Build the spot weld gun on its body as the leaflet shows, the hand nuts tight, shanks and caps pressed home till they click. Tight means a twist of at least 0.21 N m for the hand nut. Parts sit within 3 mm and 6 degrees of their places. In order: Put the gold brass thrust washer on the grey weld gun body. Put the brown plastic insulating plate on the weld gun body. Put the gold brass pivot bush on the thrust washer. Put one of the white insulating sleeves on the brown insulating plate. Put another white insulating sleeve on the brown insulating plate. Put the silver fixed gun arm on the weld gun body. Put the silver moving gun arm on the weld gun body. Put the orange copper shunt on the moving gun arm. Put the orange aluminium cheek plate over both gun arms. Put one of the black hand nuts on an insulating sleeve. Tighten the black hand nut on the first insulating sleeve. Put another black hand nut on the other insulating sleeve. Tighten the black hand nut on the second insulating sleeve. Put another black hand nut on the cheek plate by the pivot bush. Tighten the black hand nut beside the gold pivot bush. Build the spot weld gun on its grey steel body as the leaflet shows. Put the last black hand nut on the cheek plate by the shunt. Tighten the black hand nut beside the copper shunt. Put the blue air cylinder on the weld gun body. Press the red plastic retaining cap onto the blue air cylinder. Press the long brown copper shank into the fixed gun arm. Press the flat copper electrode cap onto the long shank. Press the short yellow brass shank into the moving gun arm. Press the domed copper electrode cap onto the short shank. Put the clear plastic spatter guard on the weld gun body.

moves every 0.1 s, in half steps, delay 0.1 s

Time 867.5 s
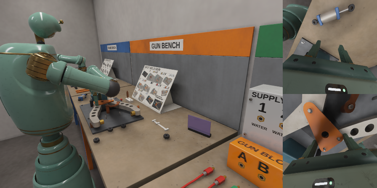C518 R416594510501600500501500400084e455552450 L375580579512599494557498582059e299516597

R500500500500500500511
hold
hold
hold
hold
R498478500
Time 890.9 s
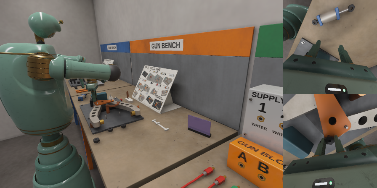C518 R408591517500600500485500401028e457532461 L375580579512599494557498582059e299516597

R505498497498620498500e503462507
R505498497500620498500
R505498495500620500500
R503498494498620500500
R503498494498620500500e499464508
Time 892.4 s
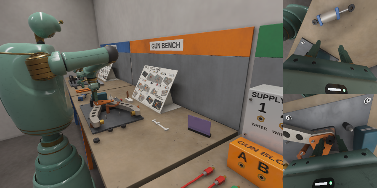C518 R410591516500600500430500571040e456513465 L375580579512599494557498582059e299516597

R500500500498380500500
R498500500500380500500e506540491
R498500500500378500500
R500500498500378500500
R502500500500380500500e504538490
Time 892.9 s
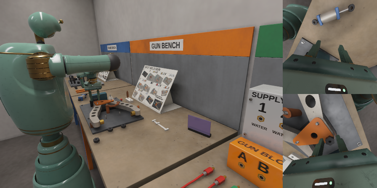C518 R410591517500600499406500467040e457522463 L375580579512599494557498582059e299516597

R500500500500380500500
R498500500500380500500
R498500500500380498500e497538495
R500500500500380498500
R500500500500380500500
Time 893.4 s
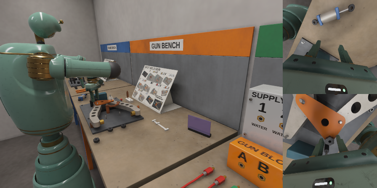C518 R409591517501600500478500402040e457530462 L375580579512599494557498582059e299516597

R500500500500378500500
R500500498500378500500e491538493
R500500498500380500500
R500500498500380500500
R500500500500380500500e488538496
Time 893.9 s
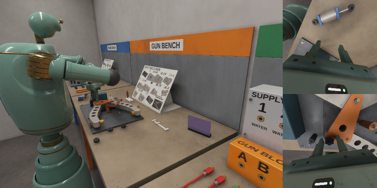C518 R409591516500600500585500448040e455541460 L375580579512599494557498582059e299516597

R500500500500380500500
R498500500500380500500
R498498500502380500500e485538496
R498500500500380500500
R500502500500388500500
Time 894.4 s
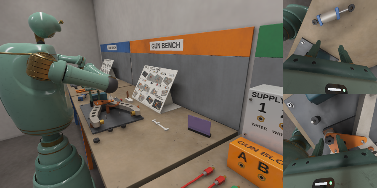C518 R410591515500600500584500554040e451551459 L375580579512599494557498582059e299516597

R500500500500428500500e486524498
hold
hold
hold
R498500500500550500460
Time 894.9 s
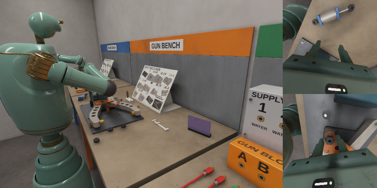C518 R410591515500600500563500578040e449554458 L375580579512599494557498582059e299516597

R498500500500600500500
R500498498500620500500e518464503
R500498498500620500500
R500498498500620500500e514466502
R500498498500622500500
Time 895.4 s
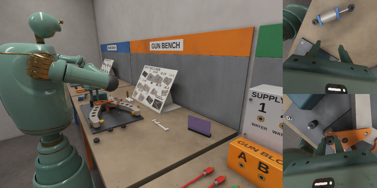C518 R409591516500600500599500486027e453546459 L375580579512599494557498582059e299516597

R500498498500622500500
R500498498500620500500e512464504
R502498498500620500500
R502498498500620500500e509466506
R502498498500622500500
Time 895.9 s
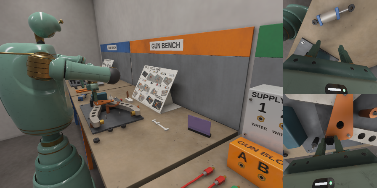C518 R409591517500600500530500405027e456536461 L375580579512599494557498582059e299516597

R502498498500622498500e505464507
R502498498500620498500
R502498498500620500500
R502498498500620500500
R502498498500620500500e501464506
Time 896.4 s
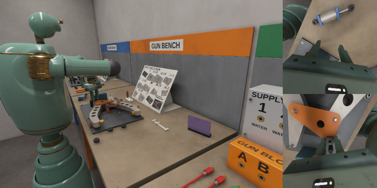C518 R409591517500600500435500424027e457528462 L375580579512599494557498582059e299516597

R502498498500622500500
R500498498500622500500e499466506
R500498498500620500500
R500498498500620500500
R500498498500622500500
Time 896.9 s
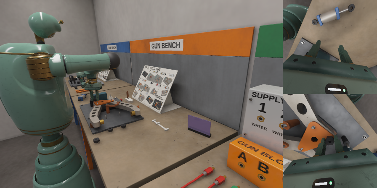C518 R410592517500600500407500537027e456516465 L375580579512599494557498582059e299516597

R500498498500622500500e495464505
R500498498500620500500
R500496498500604500515
R500496498500520500513
R500496498500430500500
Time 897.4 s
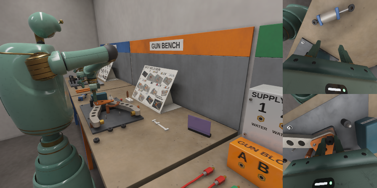C518 R410591516500600500464500593040e454509466 L375580579512599494557498582059e299516597

R500500498500388500500e509540491
R500500500500380500500
R500500500500378500500
R500500500500378500500e506540491
R498500500500380500500
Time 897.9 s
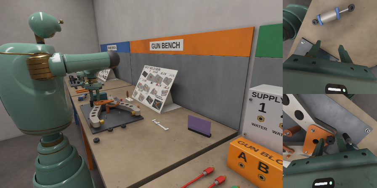C518 R410591517500600500401500511040e457519464 L375580579512599494557498582059e299516597

R500500498500380498500
R500502498500380498500e501538494
R498502500500380500500
R498500500498380500500
R500500500500378498500e495538495
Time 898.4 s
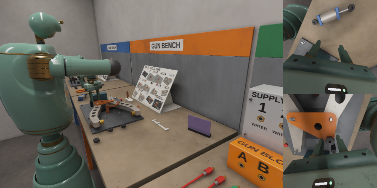C518 R409591517500600499447500415040e457528462 L375580579512599494557498582059e299516597

R500500500500378500500
R500500498500380500500
R500500498500380500500
R498500500500380500500e493538495
R500500500500380500500
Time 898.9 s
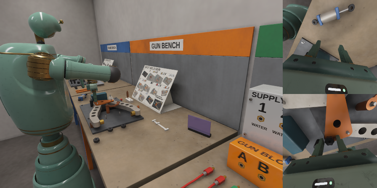C518 R409592516500600500554500416040e456538460 L375580579512599494557498582059e299516597

R500500500500380500500
R500500500500380500500e489536494
R498500500502380500500
R498500498502380500500
R500498498500380500500e485536496
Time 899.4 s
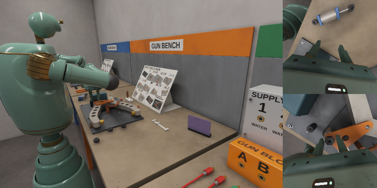C518 R409592516500600500600500501040e453546459 L375580579512599494557498582059e299516597

R500498500500378500500
R500500500500388500500
R498500500500430498500
R498500500500474498500
R498500500500496500500
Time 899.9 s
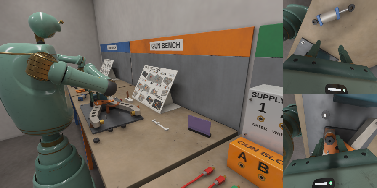C518 R410591515500600500563500578040e449554458 L375580579512599494557498582059e299516597

hold
R500498498500508500460
R500498498500548500500e506490501
R500500500500592500500
R498500500500614500500
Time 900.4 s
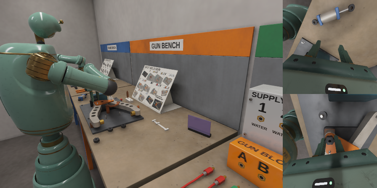C518 R410591515500600500580500560028e450553458 L375580579512599494557498582059e299516597

R500500500500616500500e514468502
R500500500500616500500
R500500500500618500500
R502500500500618500500e512468504
R502500500500616500500
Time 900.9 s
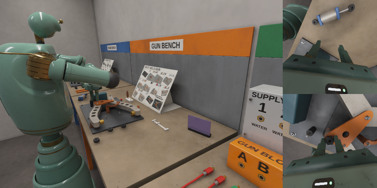C518 R409592516500600500585500448028e454542460 L375580579512599494557498582059e299516597

R502500500500616498500
R504500501500616498500e507468505
R504500499500616498500
R504500499500616500500
R504500499500616500500
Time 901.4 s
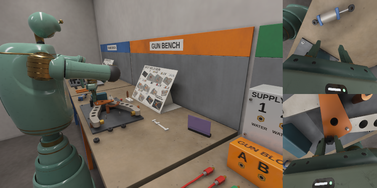C518 R409592517500600500494500400028e456533461 L375580579512599494557498582059e299516597

R504500499500616498500e503468507
R504500499498616498500
R503500496498616500500
R503500496500616500500e501466506
R503500496498616500500
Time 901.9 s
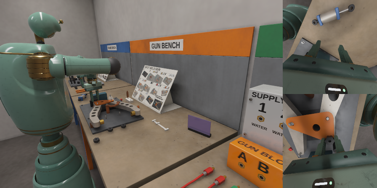C518 R410592517500600500409500458028e457524463 L375580579512599494557498582059e299516597

R503500494498616500500
R503498494500616500500e497468506
R501498494500616500500
R501498494498614500500
R501498496498600500500
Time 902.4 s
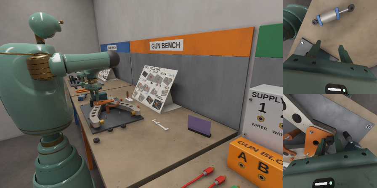C518 R410592517500600500420500560028e456514465 L375580579512599494557498582059e299516597

R499498496500582500500e493478507
R499498496500566500500
R499498496500550500500
R502498498500530500500
R502498498
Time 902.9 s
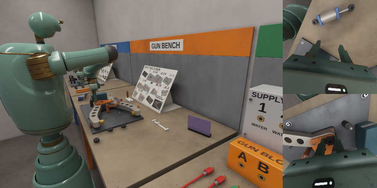C518 R410592516500600500461500592029e455510466 L375580579512599494557498582059e299516597

hold
hold
R502498498500518500500
R502498498500536500500
R502498498498544500500
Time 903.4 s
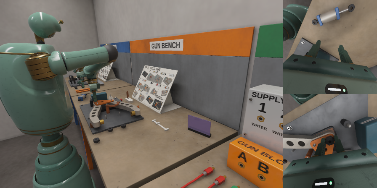C518 R410592516499600500476500597028e454508466 L375580579512599494557498582059e299516597

R500498498498542500500
R500498498500526498500
hold
R500498498500502500500
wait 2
R500498498500516500500
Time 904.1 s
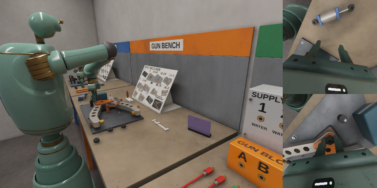C518 R410592516500600500495500600027e453506467 L375580579512599494557498582059e299516597

R500498498500528500500
R500498498500522500500
hold
hold
R500498498500504500515
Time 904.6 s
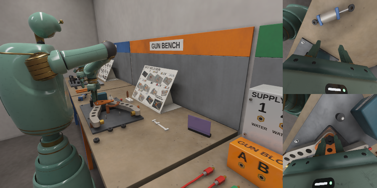C518 R410592516500600500507500600027e453505467 L375580579512599494557498582059e299516597

R500498498500504500512
hold
hold
hold
hold
R498474498
